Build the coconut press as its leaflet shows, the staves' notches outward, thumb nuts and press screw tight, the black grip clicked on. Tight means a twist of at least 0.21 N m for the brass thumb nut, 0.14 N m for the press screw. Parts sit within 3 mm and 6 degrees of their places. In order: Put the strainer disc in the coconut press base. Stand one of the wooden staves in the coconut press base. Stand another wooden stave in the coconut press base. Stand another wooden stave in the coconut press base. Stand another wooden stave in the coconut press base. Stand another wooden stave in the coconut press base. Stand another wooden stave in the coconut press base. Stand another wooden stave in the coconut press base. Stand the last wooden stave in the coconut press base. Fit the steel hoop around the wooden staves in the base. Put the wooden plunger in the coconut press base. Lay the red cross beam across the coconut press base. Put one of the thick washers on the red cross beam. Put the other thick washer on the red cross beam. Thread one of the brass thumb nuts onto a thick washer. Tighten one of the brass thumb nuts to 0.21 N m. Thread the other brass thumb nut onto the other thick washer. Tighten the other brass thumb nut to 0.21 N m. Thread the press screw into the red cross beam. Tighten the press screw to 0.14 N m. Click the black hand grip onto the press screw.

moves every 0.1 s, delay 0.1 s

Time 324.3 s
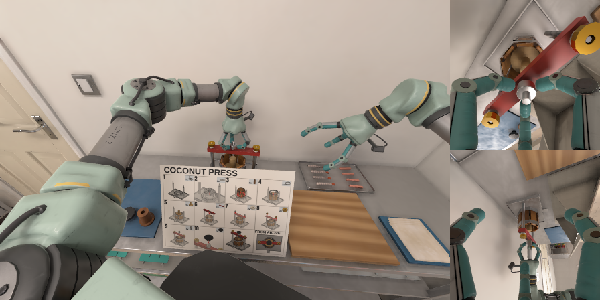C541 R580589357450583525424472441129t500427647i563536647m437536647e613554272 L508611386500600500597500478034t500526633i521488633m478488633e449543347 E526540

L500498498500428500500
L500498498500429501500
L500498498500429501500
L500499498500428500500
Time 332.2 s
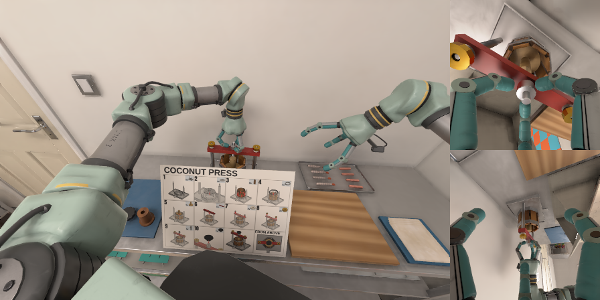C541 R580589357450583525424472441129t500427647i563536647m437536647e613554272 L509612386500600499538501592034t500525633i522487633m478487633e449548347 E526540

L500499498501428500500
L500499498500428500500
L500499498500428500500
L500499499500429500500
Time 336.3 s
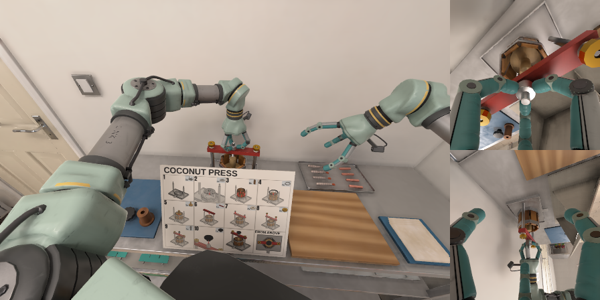C541 R580589357450583525424472441129t500427647i563536647m437536647e613554272 L508612386500600500589500455022t500520632i515490632m484491632e450542346 E526540

L500498499500572500500
L500498499500572500500
L500498498500570500500
L500498499500563500500
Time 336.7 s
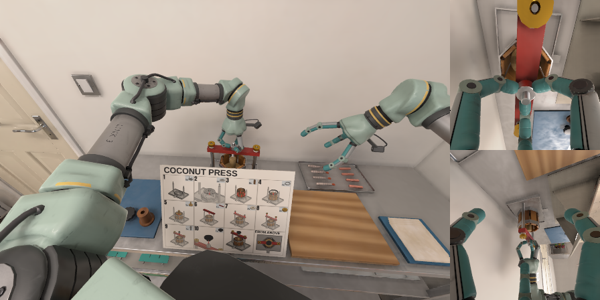C541 R580589357450583525424472441129t500427647i563536647m437536647e613554272 L509612386500600500524500403022t500520632i515490632m484491632e451541346 E526540

L500498499500553500500
L500498499500534500500
hold
hold
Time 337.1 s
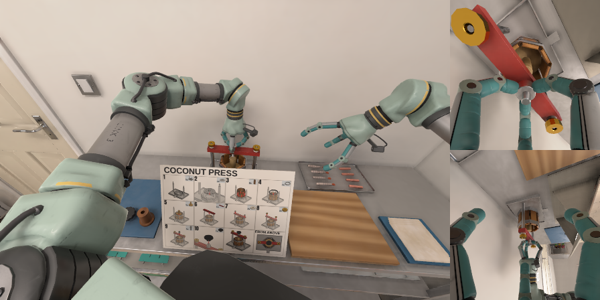C541 R580589357450583525424472441129t500427647i563536647m437536647e613554272 L509612386500600500476500403022t500520632i515490632m484491632e451540346 E526540

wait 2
L499498499500499500500t500497498i495502497m505502497
L499497499500496500500t500499500i499500500m501500500
L499498498500485500500t500501500i501499500m499499500
L499498498500471500500t500503500i502499500m498499500
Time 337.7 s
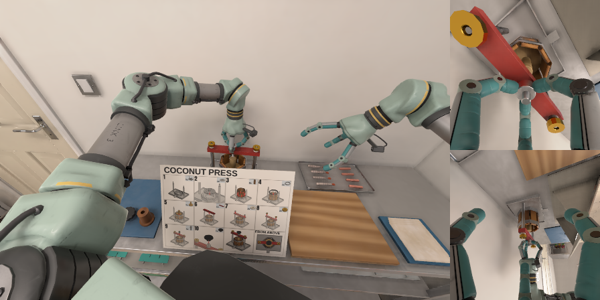C541 R580589357450583525424472441129t500427647i563536647m437536647e613554272 L509612386500600500478500402024t500521632i516490633m483490632e451540346 E526540

L499499498500454500500t500504499i503498499m497498499
L498499497500443500500i503498500m497498500
L499499497500436500500i503498500m497499500e503510502
L499498497500433500500i503499500m498499500
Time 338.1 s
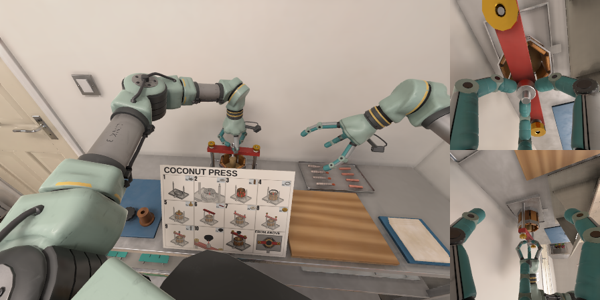C541 R580589357450583525424472441129t500427647i563536647m437536647e613554272 L508612386500600500532500405031t500525632i519488632m480488632e450541346 E526540

L499499498500433500500t500500501m498499500
L498499498500432500500m499499501
L499499498500433500500
L499499498500433500500
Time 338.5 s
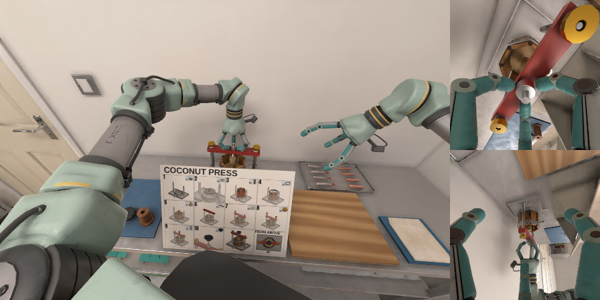C541 R580589357450583525424472441129t500427647i563536647m437536647e613554272 L508612386500600500591500458034t500525633i522487632m478487632e449543347 E526540

L500499498500433500500
L500499498500432500500
L500498498500432500500
L500498498500433500500
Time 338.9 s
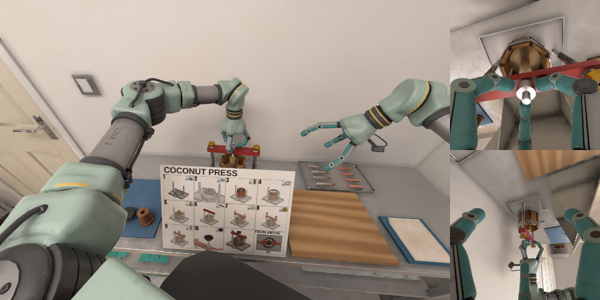C541 R580589357450583525424472441129t500427647i563536647m437536647e613554272 L508612386500600500589500546035t500525633i522487632m478487633e449545347 E526540

L500498498500433500500
L501499497500433500500
L500499497500433500500
L501499498500433500500
